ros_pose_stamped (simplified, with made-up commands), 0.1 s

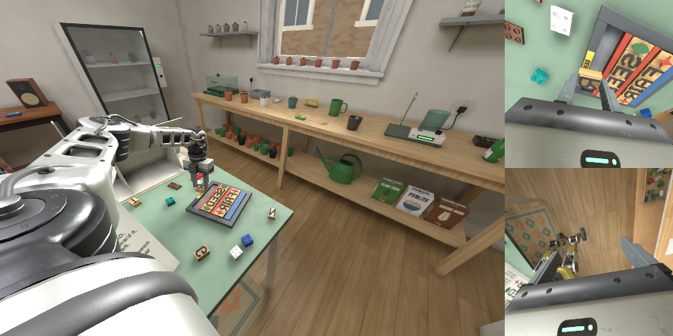R 312 -345 1241, 0 0 -100, 0 -100 0, 110. L 374 565 898, -17 -7 -98, 40 -92 0, 41. Base. Head 40 36. Camera 107 56 1374, 62 52 -59, 64 -77 0
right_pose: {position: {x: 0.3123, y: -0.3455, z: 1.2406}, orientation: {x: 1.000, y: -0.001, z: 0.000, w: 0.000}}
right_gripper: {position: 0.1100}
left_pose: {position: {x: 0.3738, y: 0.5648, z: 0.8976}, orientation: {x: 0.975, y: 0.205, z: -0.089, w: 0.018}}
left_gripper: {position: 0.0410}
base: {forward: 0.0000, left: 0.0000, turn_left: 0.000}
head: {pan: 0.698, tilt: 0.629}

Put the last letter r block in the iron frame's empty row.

right_pose: {position: {x: 0.3119, y: -0.3453, z: 1.2408}, orientation: {x: 1.000, y: -0.001, z: 0.000, w: 0.000}}
left_pose: {position: {x: 0.3876, y: 0.5605, z: 0.8896}, orientation: {x: 0.984, y: 0.154, z: -0.086, w: 0.011}}
left_gripper: {position: 0.0012}
